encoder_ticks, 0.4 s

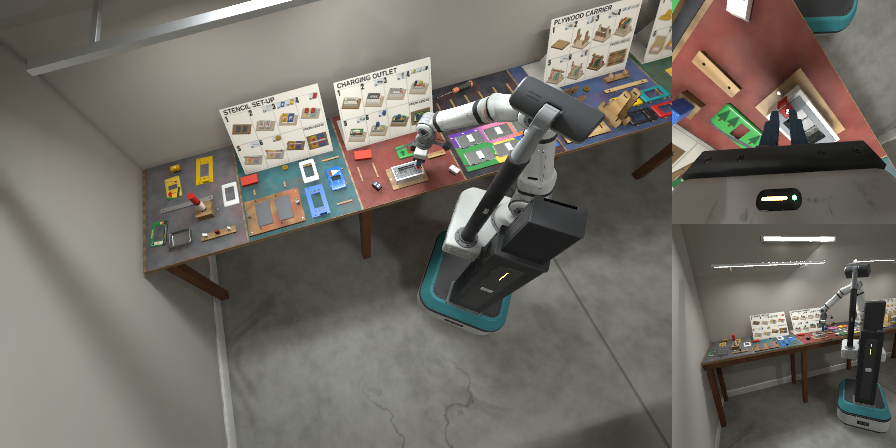R joints -79 14 119 -1 46 166, 145 423 65, 1 1 -100, -100 -6 -1, 13. Torso joints 372. Base. Camera -715 314 1226, 36 25 -90, 40 -91 -9
1151,2205,3404,2041,2575,3935,13,372,0,0,2048

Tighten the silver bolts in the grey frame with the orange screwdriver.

1307,2179,3389,2064,2537,3643,43,372,0,0,2048
